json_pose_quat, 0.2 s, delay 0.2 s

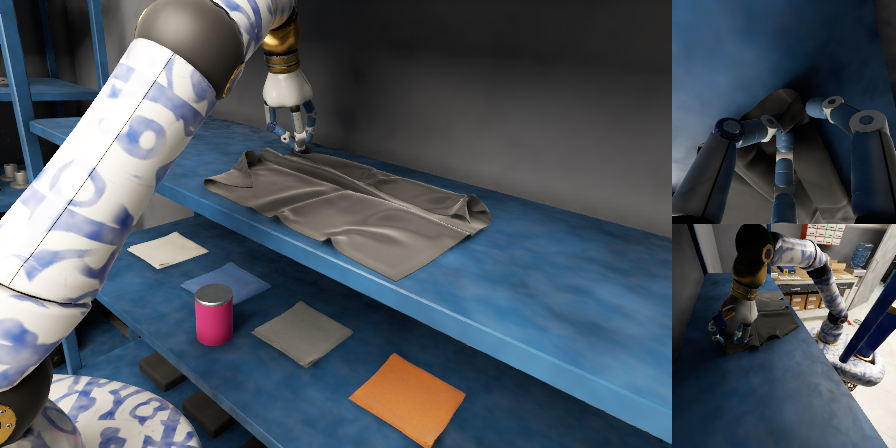R 334 528 1251, 21 27 -94, 95 -28 13, 17, tips 0 -4 143, 28 16 146, -11 7 144. Camera 295 -276 1424, 15 91 -39, 99 -13 10
{"arm": {"position": [0.334, 0.528, 1.251], "rotation": [0.045, -0.784, -0.597, -0.165], "gripper": 0.017, "thumb": [0.000, -0.004, 0.143], "index": [0.028, 0.016, 0.146], "middle": [-0.011, 0.007, 0.144]}}

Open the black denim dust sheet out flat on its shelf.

{"arm": {"position": [0.334, 0.529, 1.254], "rotation": [0.045, -0.776, -0.605, -0.174], "gripper": 0.001, "thumb": [0.000, 0.003, 0.140], "index": [0.029, 0.016, 0.146], "middle": [0.002, -0.001, 0.138]}}
